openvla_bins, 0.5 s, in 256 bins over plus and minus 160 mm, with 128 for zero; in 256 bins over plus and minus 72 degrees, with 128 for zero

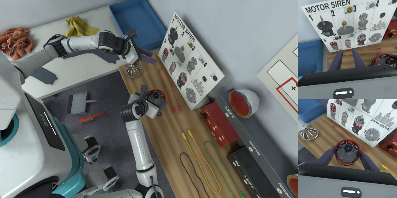R 36 -1 839, 40 -19 90, 83 50 -26, 93. L 15 -202 831, 67 7 73, 36 84 -40, 38. Camera 865, -2 -43 -90

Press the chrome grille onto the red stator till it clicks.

128 128 127 128 128 128 215 66 116 178 127 122 117 92
